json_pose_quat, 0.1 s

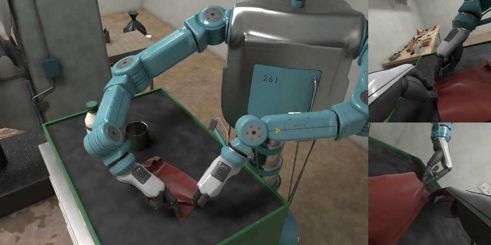R 553 -293 4, 3 10 -99, 31 94 10, 0, tips 33 78 94, 29 110 122, 6 40 64. L 522 -189 31, -8 -33 -94, -97 25 -1, 0, tips 17 -39 126, 19 -52 126, 7 -45 63. Camera 1059 -100 687, -78 -18 -61, -23 97 0
{"right": {"position": [0.553, -0.293, 0.004], "rotation": [0.006, 0.158, 0.986, 0.050], "gripper": 0.000, "thumb": [0.033, 0.078, 0.094], "index": [0.029, 0.110, 0.122], "middle": [0.006, 0.040, 0.064]}, "left": {"position": [0.522, -0.189, 0.031], "rotation": [0.136, 0.603, -0.779, 0.108], "gripper": 0.000, "thumb": [0.017, -0.039, 0.126], "index": [0.019, -0.052, 0.126], "middle": [0.007, -0.045, 0.063]}}

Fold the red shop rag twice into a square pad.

{"right": {"position": [0.553, -0.293, 0.000], "thumb": [0.033, 0.078, 0.095], "middle": [0.005, 0.041, 0.064]}, "left": {"position": [0.521, -0.190, 0.031], "thumb": [0.016, -0.054, 0.121], "index": [0.019, -0.038, 0.121]}}
